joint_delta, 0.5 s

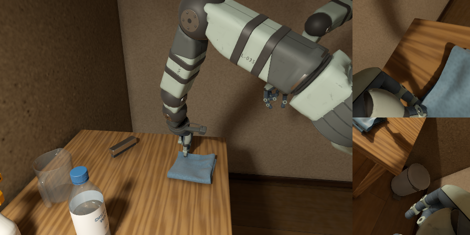R joints 126 33 66 133 61 2 -16, 379 -98 146, -23 -12 -97, 87 41 -26, 16, tips 12 19 104, 12 59 105, 5 37 63, -8 34 55. L joints 123 18 1 101 -15 -11 -66, 493 213 23, -10 13 -99, -57 80 17, 0, tips 13 -33 105, 14 -44 106, 5 -38 53, -9 -36 47. Torso joints 657. Camera -45 641 504, 72 -52 -45, -60 -80 -2

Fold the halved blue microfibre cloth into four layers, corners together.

R499501499500500501499499t500500500i500500500m500500500r500500500 L457608521494398537410510t500509499i498489499m500501507r500502508
